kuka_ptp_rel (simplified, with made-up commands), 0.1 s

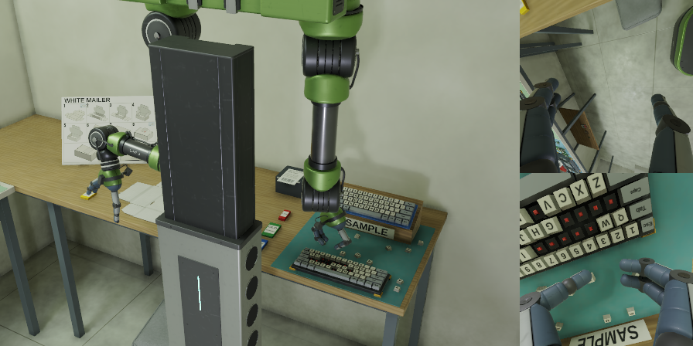R joints -23 -6 79 -29 -97 -51, 358 -156 838, 1 5 -100, 25 97 5, 35, tips 0 -27 130, 12 25 131, -12 25 131. L joints 91 -14 112 -13 -115 -18, 46 524 977, -4 36 -93, -27 -90 -33, 126, tips 0 75 145, 12 -74 147, -12 -74 147. Torso joints 833. Base. Camera -1126 -686 1933, 78 42 -47, 47 -88 0

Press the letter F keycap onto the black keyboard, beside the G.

R: PTP_REL {A1 -0.96, A2 1.29, A3 -1.52, A4 -1.44, A5 1.94, A6 -2.73}
R: GRIP(34.0)
